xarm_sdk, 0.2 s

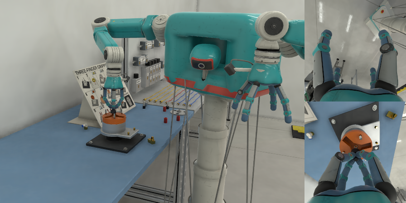R 297 -308 157, 4 4 -100, 57 82 6, 6, tips 0 -8 122, 10 0 123, 0 11 123, -8 0 122. L 337 366 305, 0 0 -100, 0 -100 0, 126, tips 0 73 123, 73 0 123, 0 -73 123, -73 0 123. Base. Camera 1078 736 536, -67 -69 -26, -72 69 3
right.set_servo_cartesian([296.6, -308.3, 157.4, 176.8, 0.9, 145.4])
right.set_gripper_position(37)
right.move_thumb(0.0, -8.3, 122.3)
right.move_index(10.3, 0.0, 122.9)
right.move_middle(0.0, 10.6, 122.9)
right.move_ring(-8.4, 0.0, 122.5)
left.set_servo_cartesian([337.2, 366.4, 305.1, 180.0, 0.1, 0.0])
left.set_gripper_position(850)
left.move_thumb(0.0, 72.7, 123.1)
left.move_index(72.8, 0.0, 123.1)
left.move_middle(0.0, -72.8, 123.1)
left.move_ring(-72.8, 0.0, 123.1)
base.move(0.0, 0.0, 0.0)

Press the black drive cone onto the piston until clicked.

right.set_servo_cartesian([296.1, -306.7, 152.1, 177.6, 0.5, 145.4])
right.set_gripper_position(0)
right.move_thumb(1.0, 7.7, 112.2)
right.move_index(-17.7, 2.0, 101.9)
right.move_middle(2.0, -18.4, 101.9)
right.move_ring(16.6, 2.0, 104.4)
left.set_servo_cartesian([337.3, 366.3, 305.1, 180.0, 0.1, 0.0])
